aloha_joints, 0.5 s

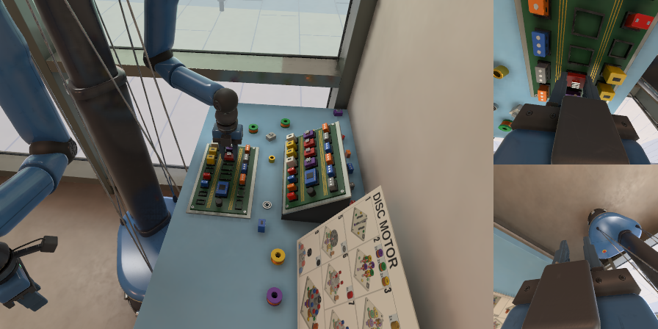R joints 40 -5 116 0 -112 50, 323 -419 114, 0 0 -100, -100 1 0, 30. L joints 3 -31 122 0 -90 -55, 243 222 33, 0 0 -100, -79 -61 0, 33. Torso joints 755. Base. Camera 817 -278 761, -49 50 -72, 72 70 0
[0.044, -0.546, 2.129, 0.001, -1.578, -0.961, 0.35, 0.696, -0.080, 2.031, -0.002, -1.950, 0.881, 0.32, 0.755, 0.000, 0.000, 0.000]

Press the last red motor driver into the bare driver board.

[0.045, -0.548, 2.133, -0.002, -1.581, -0.963, 0.49, 0.696, -0.081, 2.030, -0.002, -1.949, 0.881, 0.32, 0.755, 0.000, 0.000, 0.000]
